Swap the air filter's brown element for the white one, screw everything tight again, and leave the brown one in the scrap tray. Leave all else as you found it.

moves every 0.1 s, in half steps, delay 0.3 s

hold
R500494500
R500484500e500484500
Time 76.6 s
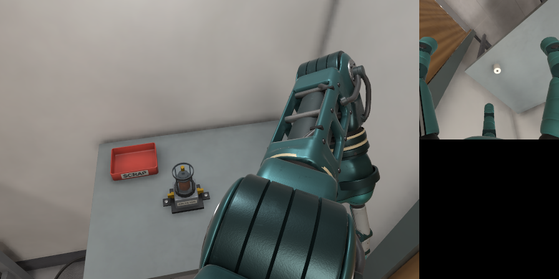C545 R546611315500600500452500588148t500416653i573542653m427542653e510548271

R500474500e500470500
R500472500e500468500
Re498484498
hold
R500500500
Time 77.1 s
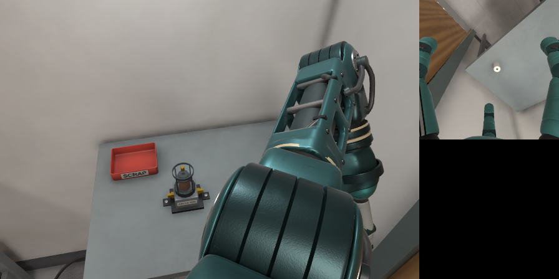C545 R546608316500600500452500588148t500416653i573542653m427542653e510545271

hold
hold
hold
B507500500
B519500500
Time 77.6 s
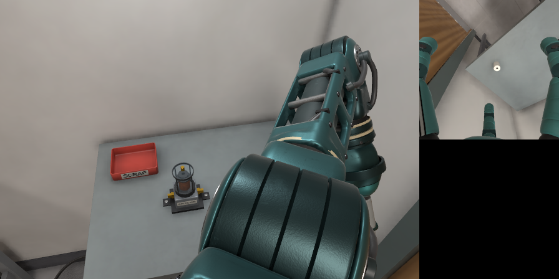C545 R546606316500600500452500588148t500416653i573542653m427542653e510543271

B534500500
B547500500
B557500500
B562500500
B562500500
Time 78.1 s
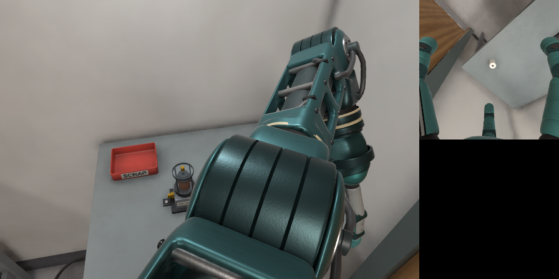C545 R541606325500600500453499588148t500416653i573542653m427542653e505543282

R501498496 B559500500
B552500500
B541500500
B527500500
B513500500
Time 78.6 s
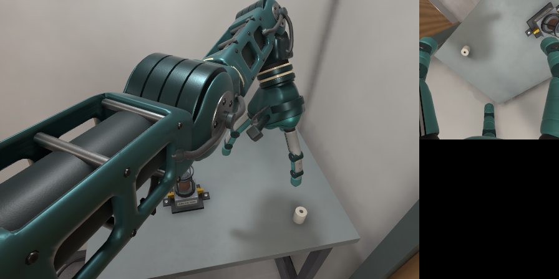C545 R525607354500600500452500588148t500416653i573542653m427542653e490543309

hold
hold
hold
hold
hold
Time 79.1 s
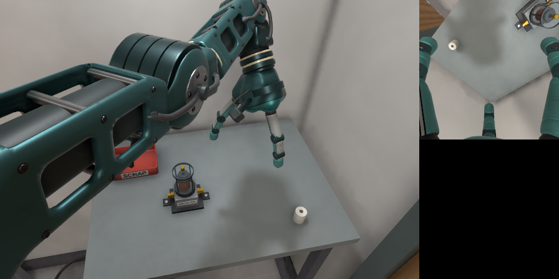C545 R522607360500600500452500588148t500416653i573542653m427542653e486543316

R516496530527538508500t500502500i498499500m502499500
R533490551552576515500t500508500i493496500m507496500
R543484552555596512500t500512500i490494500m510494500
R532486545540596505500t500511500i491495500m509495500
R517490537524596499500t500508500i491495500m509495500
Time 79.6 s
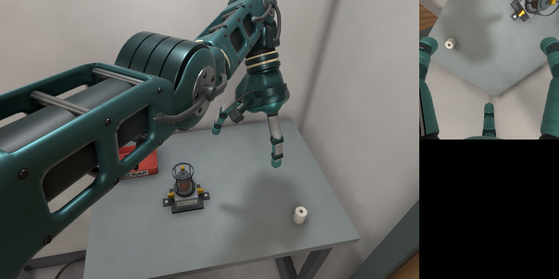C545 R524606364498599512468488594148t500417653i571541653m429541653e488542315

R500496528514598498500t500505500i491495500m509495500
R484500512502598500500t500505500i491495500m509495500
R475502491493596507500t500506500i491495500m509495500
R471502474488596516500t500507500i491495500m509495500
R468506465487596524500t500508500i490494500m510494500
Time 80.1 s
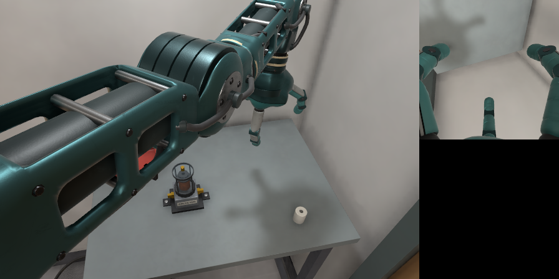C545 R529604374522593530555463575112t500433653i555532653m445532653e493541312

R464508471490596529500t500508500i490494500m510494500
R459514476492594527500t500508500i496498500m504498500
R454520480496578518500t500508500i496498500m504498500
R452522479499558506500t500508500
R449524477500548500500t500504500
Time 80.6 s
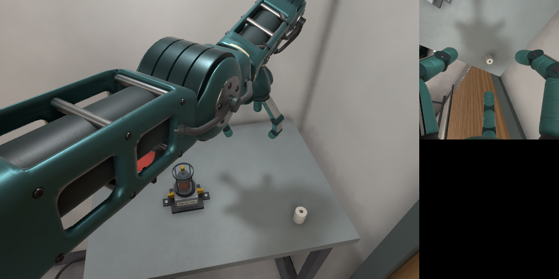C545 R520606367516599502598484507084t500445653i542524653m458524653e494546311

R447524477500548500500i497499499m503499499
R431538489500564500500t500502500i500500499m500500499
R413556504500580500500
R399566512500590500500i501501500m499501500
R397568516500592500500
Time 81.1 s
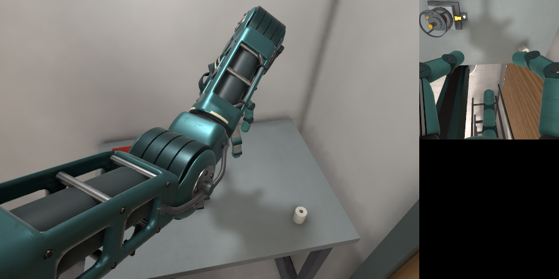C545 R506612362512599494590486458075t500452653i539522652m461522652e485570302

R407560514500584500500
R426550510502568500500
R455530506502542500500
hold
hold
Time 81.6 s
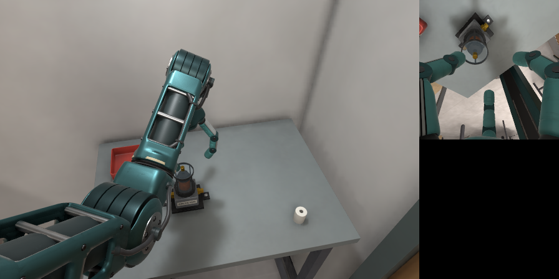C545 R483627365506599487542486410075t500454653i540523652m460523652e470583296

hold
hold
hold
R505532507492514497500
R510562515486530496500
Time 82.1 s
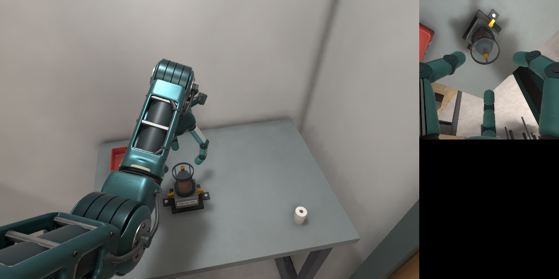C545 R480630366504599487530486406075t500454653i540523652m460523652e466585294

R508578515488542498500
R505574509496546499500
R500548500500532498500
R498518498502514498500
hold
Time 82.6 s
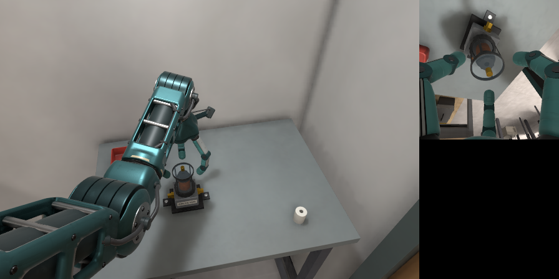C545 R481644368500598478505478402075t500454653i540523652m460523652e466582299

hold
Rt500503499i498499500m502499500
R502502502500498500500t500509499i493496500m507496500
Rt500512500i490494500m510494500
R500498500500498500500t500512500i490494500m510494500
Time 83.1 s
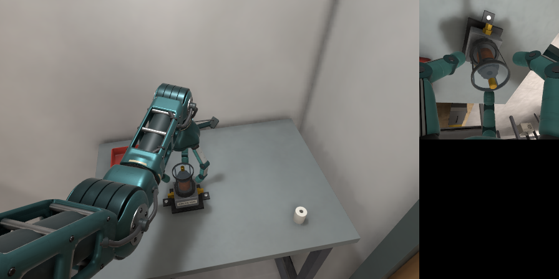C545 R481646367500598479498479402074t500455653i540523652m460523652e466582298

Rt500510500i490494500m510494500
R500498500500498500500t500505498i492496497m509495497
R500500500t500517493i477487489m524486489
R500500500500490500500t500529485i464479477m538478476
R498498500500452500500t500531484i462478475m540477474
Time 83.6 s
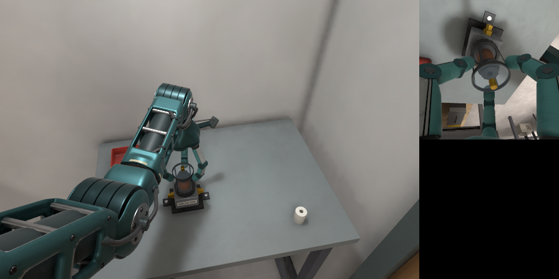C545 R481646368500598479500479402051t500468653i530517653m469518653e466582298

R498498498500410500500t500529485
R498498498500386500500
R501496496500380500500
R501496496500380500500
R503498496498380500500
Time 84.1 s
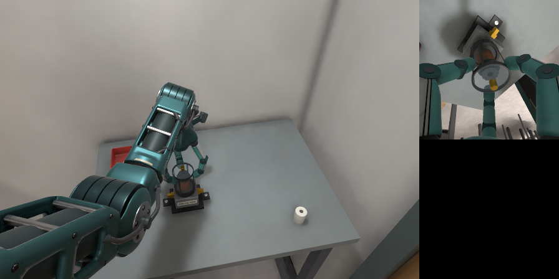C545 R480646368511598482549479415048t500470651i528516651m470517652e467581299

R505498497498382500500
R506496497498382500500
R506496499500382500500
R508496499500382500500
R510496501500382498500
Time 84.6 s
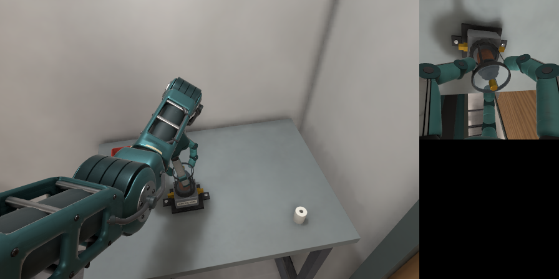C545 R480646367521598501598479501048t500469651i528516651m470517652e469575304

R510498501500382498500
R510496503500382498500
R509496505500382498500
R511496508500382498500
R509496509500380498500
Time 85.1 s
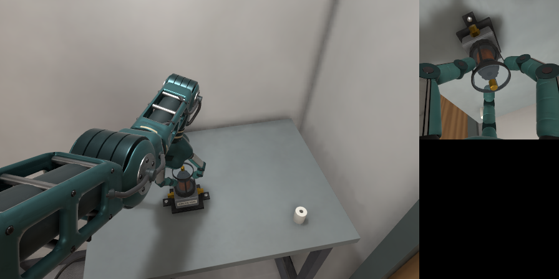C545 R480646366511598517556479580048t500469651i528516651m471517652e469570308

R509496511503380496500
R507496511502382498500
R507496511502382498500
R504498513502382498500
R502496512504382499500
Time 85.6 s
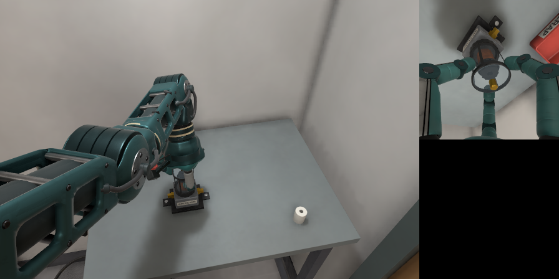C545 R481646366490598518458480589048t500470651i528516651m471517651e467569310

R500496512504382501500
R498496512504380501500
R497496510502380500500
R497496510502382500500
R495496507504382501500
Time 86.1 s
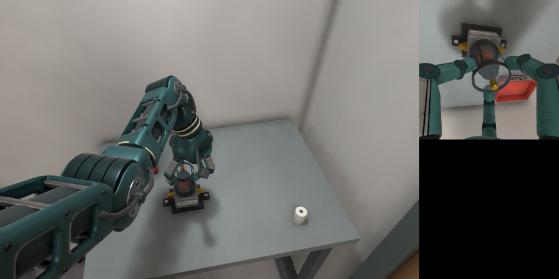C545 R481646367479598500403479508048t500470650i529516651m471517652e464576304

R493496505504382501500t500527487i462478475m539478475
R494496503502390500500
R495496503502430500500
R498496502502470502500
hold
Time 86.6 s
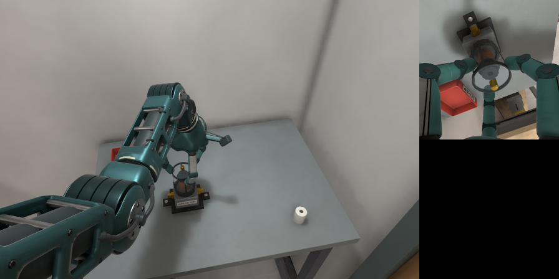C545 R481646368490598481452479415048t500470650i528516651m470517652e464582299

hold
R498496500500502500500t500521491i469483483m532482483
Rt500507497i489494496m512493496
R498496500500502500500t500499500i500500501m500500501
Rt500499500i501500500m499500500
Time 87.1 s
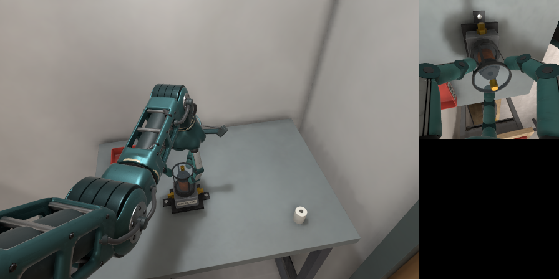C545 R481646368492598480464479409048t500470650i529516651m470517652e465582298

R498498500500502500500t500499500i501500500m499501500
R500500498500510500500t500498500i501500499m499501499
R500500498500550500500t500497500i502501499m498501499
R501500496500592500500
R501500496500614500500t500497500i502501500m499501500
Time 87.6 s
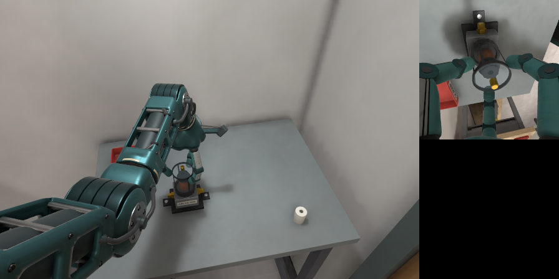C545 R481645368492598481461479410054t500467651i532518652m468519652e465582298

R502500498500618500500t500496501i502501501m499501501
R500500498500618500500
R501500496500618500500t500497502
R499500496500620500500t500498501
R498500498498618500500
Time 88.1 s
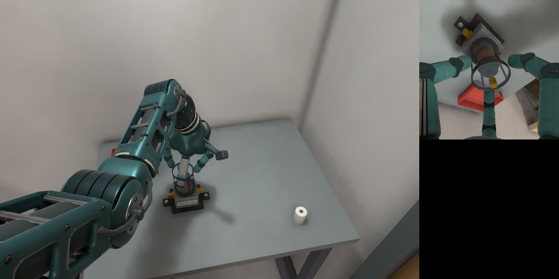C545 R481645367479598496405479479061t500462651i534520652m466520652e464579301

R498500498498618500500
R498500498500618500500
R498500498500618500500
R498498498500618500500
R498498498498618502500
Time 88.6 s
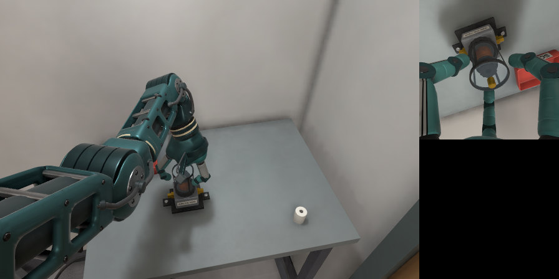C545 R481646367486598516435479573063t500460652i535520652m465520653e465573307

R498500500500618502500
R498498502500618500500
R498500500500620500500
R500500500500618500500
R500500500500618502500
